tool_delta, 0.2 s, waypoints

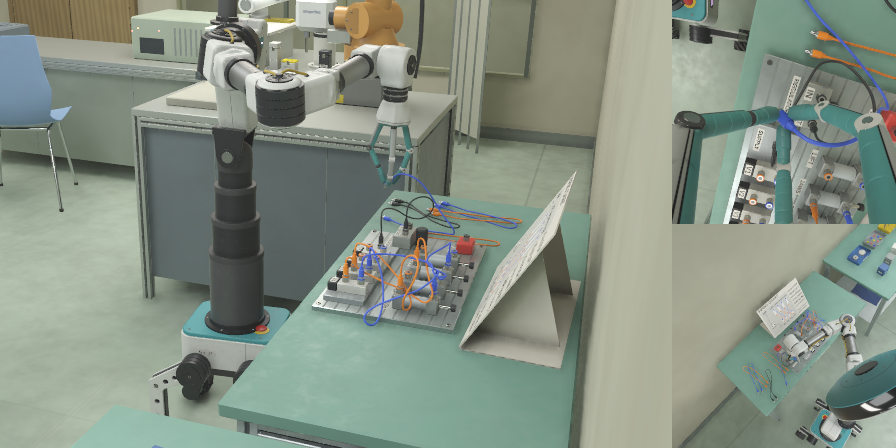R 148 620 1941, -2 100 2, 86 3 -52, 10, tips 0 -12 198, 10 5 199, -10 5 199. Base. Camera 787, 1 36 93, 100 -3 0

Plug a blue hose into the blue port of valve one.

R399551499473500500490t500502500i494497498m506497498 B500500500
